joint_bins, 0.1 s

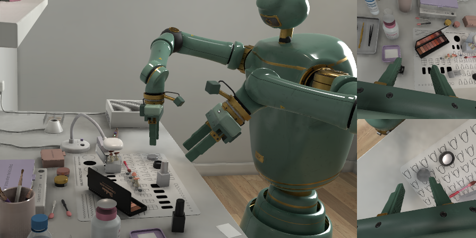R joints 117 20 -111 95 -101 84 -114, 519 -64 805, -8 4 -100, 35 94 1, 51. L joints 110 85 -89 132 -133 70 23, 532 327 922, 66 -14 -74, -21 -98 0, 60. Torso joints 178. Camera 824 1130 1243, -29 -91 -28, -96 27 10

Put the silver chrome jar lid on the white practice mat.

128 138 132 130 136 131 135 118 128 128 128 128 128 128 128 138 128
